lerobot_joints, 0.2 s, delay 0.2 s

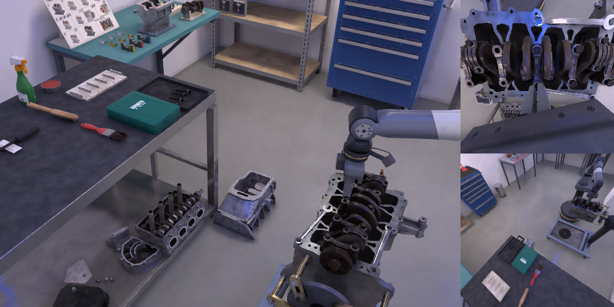R joints -16 54 42 0 84 2, 647 166 1038, 1 0 -100, -25 97 0, 5. Torso joints 530. Base. Camera 535 1169 1864, 34 -73 -60, -90 -44 2
{"j1.pos": -15.8, "j2.pos": 54.0, "j3.pos": 41.5, "j4.pos": 0.0, "j5.pos": 84.1, "j6.pos": 1.6, "grip.pos": 5, "t1.pos": 530.0, "forward.pos": 0.0, "left.pos": 0.0, "turn_left.pos": 0.0}

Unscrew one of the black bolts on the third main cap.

{"j1.pos": -15.9, "j2.pos": 54.4, "j3.pos": 41.9, "j4.pos": -0.2, "j5.pos": 83.8, "j6.pos": -49.8, "grip.pos": 7, "t1.pos": 529.5, "forward.pos": 0.0, "left.pos": 0.1, "turn_left.pos": 0.0}
